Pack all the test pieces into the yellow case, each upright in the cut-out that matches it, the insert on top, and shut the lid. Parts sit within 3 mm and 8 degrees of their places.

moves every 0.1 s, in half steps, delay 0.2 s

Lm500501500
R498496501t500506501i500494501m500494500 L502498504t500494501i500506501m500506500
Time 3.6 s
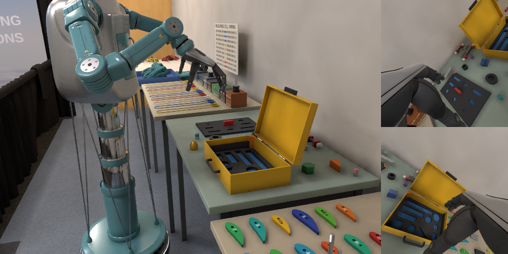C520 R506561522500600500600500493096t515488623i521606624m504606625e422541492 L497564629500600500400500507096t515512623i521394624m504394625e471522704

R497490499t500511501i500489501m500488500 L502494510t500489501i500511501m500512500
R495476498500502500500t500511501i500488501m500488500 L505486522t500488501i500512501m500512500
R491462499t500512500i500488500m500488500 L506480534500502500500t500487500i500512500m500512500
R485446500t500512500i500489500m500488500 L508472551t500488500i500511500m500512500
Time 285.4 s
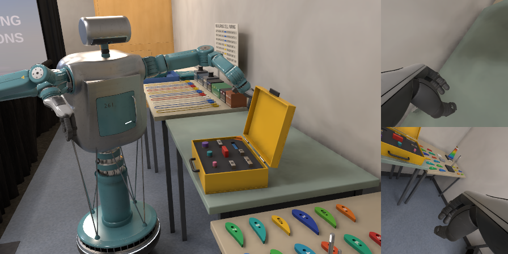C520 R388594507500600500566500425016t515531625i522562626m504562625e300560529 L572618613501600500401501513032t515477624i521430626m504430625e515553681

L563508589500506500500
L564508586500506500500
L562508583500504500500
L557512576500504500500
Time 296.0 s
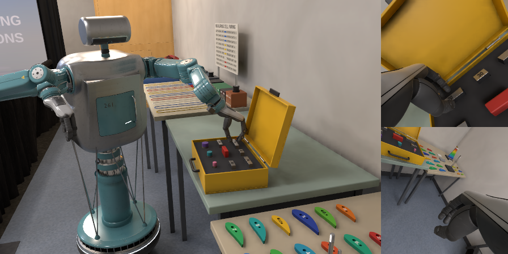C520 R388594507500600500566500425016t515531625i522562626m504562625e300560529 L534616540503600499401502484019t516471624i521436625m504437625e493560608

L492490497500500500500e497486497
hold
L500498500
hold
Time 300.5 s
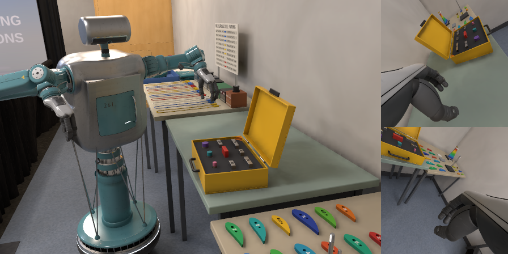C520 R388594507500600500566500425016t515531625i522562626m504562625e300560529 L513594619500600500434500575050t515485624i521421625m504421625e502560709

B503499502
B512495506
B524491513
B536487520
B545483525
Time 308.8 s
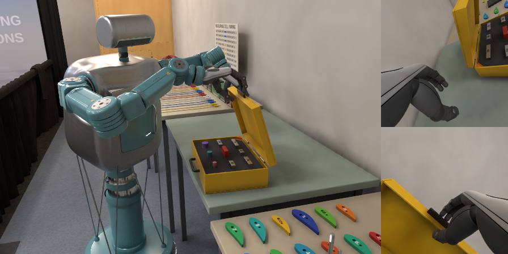C520 R531568520561579508578438510034t515522625i521572626m504571626e433567463 L541594594500600500419500559050t515485624i521421625m504421625e511560680

R425556490501500493500
R429568490501500493500
R436578492501500493500i500499500
R445582492500500494500e421558498
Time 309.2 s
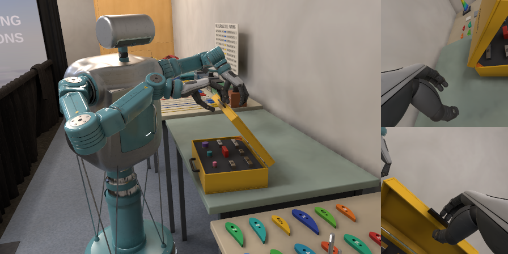C520 R514577518566575508574434509033t515523625i521571625m504571626e419577457 L541594594500600500419500559050t515485624i521421625m504421625e511560680

R455582495500498496500
R464578496500498496500
R474574495502500495500
R481564497502500495500
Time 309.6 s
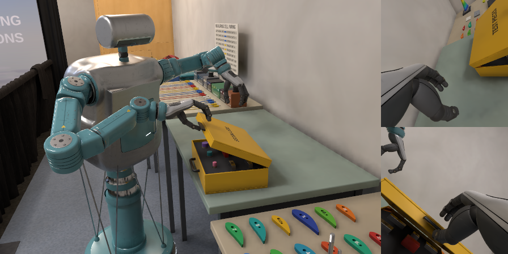C520 R501593516570571509571430509033t515523625i521570625m504571626e402590456 L541594594500600500419500559050t515485624i521421625m504421625e511560680

R488558498500500496500
R493548499e474526515
R496540500499500498500t500502499e481520512
R497534499501500497500e486518512
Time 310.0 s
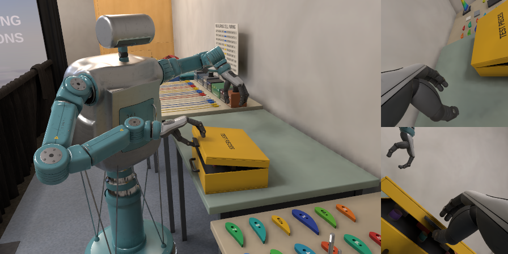C520 R497607515572568510568427509033t515522625i521570625m504571626e391600460 L541594594500600500419500559050t515485624i521421625m504421625e511560680

R498528501501500497500
R500522500
R500516500
R500512500
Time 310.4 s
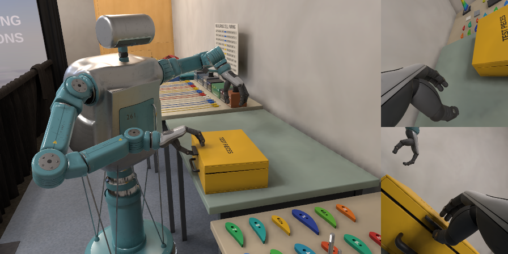C520 R496615515574567510566426508033t515523624i521570625m504571626e388604463 L541595594500600500419500559050t515485624i521421625m504421625e511560680

R500508500t500500501
hold
hold
Rm500498499
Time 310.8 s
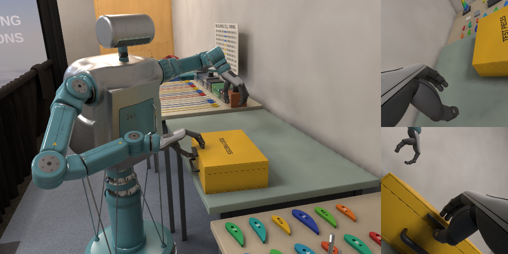C520 R496617515574567510566425509032t515524624i521571625m504572626e387606464 L541594594500600500419500559050t515485624i521421625m504421625e511560680

hold
Rm500497499
R499502498t500494500i500505500m500503500
R496498500t500491500i500510500m500508500
R488494498i500511500m500509500
R482492499i500505500m500505500
R480488498500500504500i499500500m500501500
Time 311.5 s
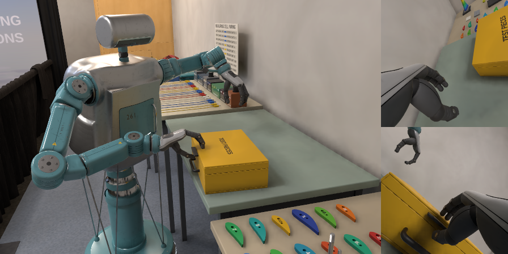C520 R496617515574567510566426508037t515521625i521573625m504573625e386606464 L541595594500600500419500559050t515485624i521421625m504421625e511560680

R481482497498500512500i500498500
R490468497497500519500
R502450499496500528500
R513436501496500532500
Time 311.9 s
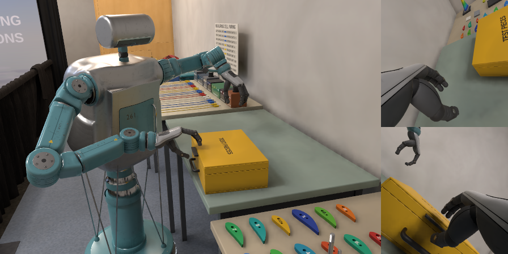C520 R492615515572569509568427508050t515515625i521580625m504580625e384601461 L541594594500600500419500559050t515485624i521421625m504421625e511560680

R523428503497500534500e592412471
R528428506497500534500e594410481
R530432505496500532500e586414493
R524442505497500525500e565430501
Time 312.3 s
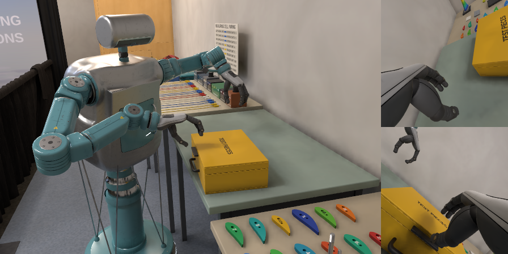C520 R494602515555583507583444510050t515515625i521579625m504580625e399587454 L541595594500600500419500559050t515485624i521421625m504421625e511560680

R517460504498500516500
R510478503499500509500
R504490500
hold
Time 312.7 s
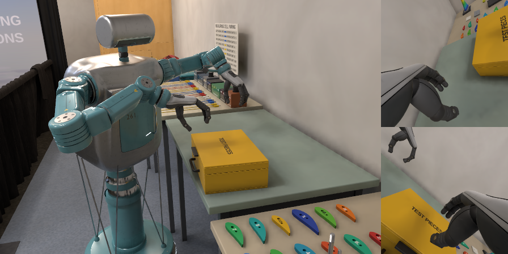C520 R498591516539592505591461511050t515515625i521579625m504580625e413572454 L541594594500600500419500559050t515485624i521421625m504421625e511560680

hold
hold
hold
hold
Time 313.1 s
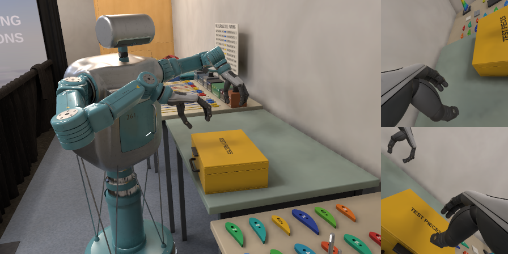C520 R499590516537593505592462511050t515515625i521579625m504580625e414571454 L541594594500600500419500559050t515485624i521421625m504421625e511560680

hold
hold
hold
hold
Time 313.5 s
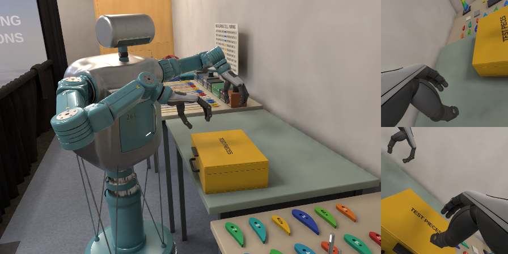C520 R499590516538593505592462511050t515515625i521579625m504580625e414571454 L541594594500600500419500559050t515485624i521421625m504421625e511560680

hold
hold
hold
hold
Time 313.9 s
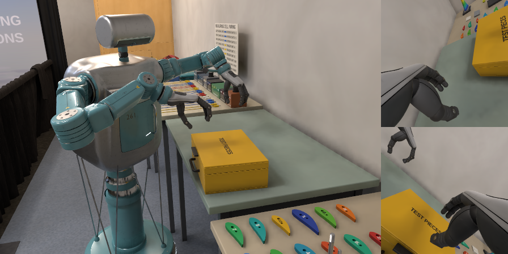C520 R499590516538593505592462511050t515515625i521579625m504580625e414571454 L541594594500600500419500559050t515485624i521421625m504421625e511560680

done
